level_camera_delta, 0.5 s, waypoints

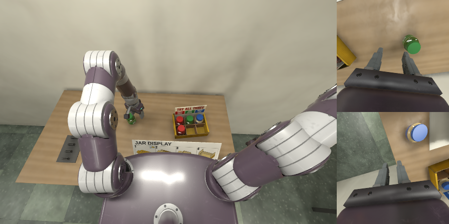R 418 746 186, 0 100 0, -98 0 18, 24. L -192 769 432, 1 100 1, -90 1 43, 54. Base. Camera 906, 0 86 51, 100 0 0

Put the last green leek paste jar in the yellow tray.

R500500500500500500500 L436523517500470501500 B500500500
